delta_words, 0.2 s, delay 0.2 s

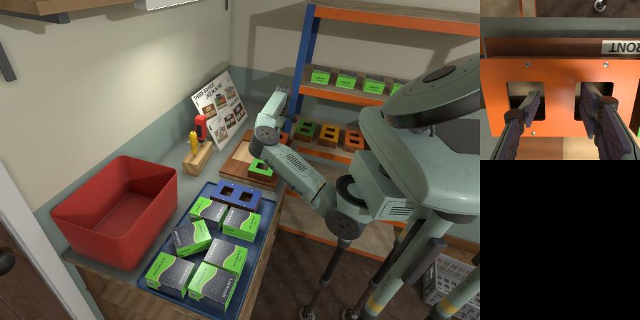R 224 715 1132, 0 100 -1, -34 0 -94, 52. Base. Camera 788, 4 60 80, 100 -6 0

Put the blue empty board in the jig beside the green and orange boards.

R left 7 up 64 near 13 ccw 3 B500500500
